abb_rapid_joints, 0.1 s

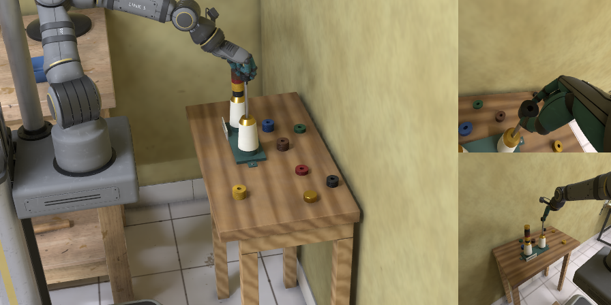R joints -106 45 -101 124 44 31 38, 475 111 242, 26 27 -93, 72 -69 0, 14, tips 12 21 104, 13 57 105, 5 38 53. Torso joints 526. Base. Camera 172 -1542 1129, 13 82 -55, 98 -18 -5
MoveAbsJ [-106.3,44.6,-100.7,123.9,43.5,31.0,37.8], vmax, fine, tool0;
g_MoveTo 14.1;
Set_thumb [12.5,20.7,104.1];
Set_index [13.1,57.3,105.2];
Set_middle [5.2,37.5,52.7];
Set_torso [526.1];
Set_base [0.0,0.0,0.0];

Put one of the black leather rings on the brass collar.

MoveAbsJ [-106.1,44.5,-99.7,124.6,44.0,29.8,37.6], vmax, fine, tool0;
g_MoveTo 0.4;
Set_thumb [13.7,35.1,100.1];
Set_index [14.9,43.6,101.5];
Set_middle [5.2,37.6,52.6];
Set_base [0.1,0.0,0.0];
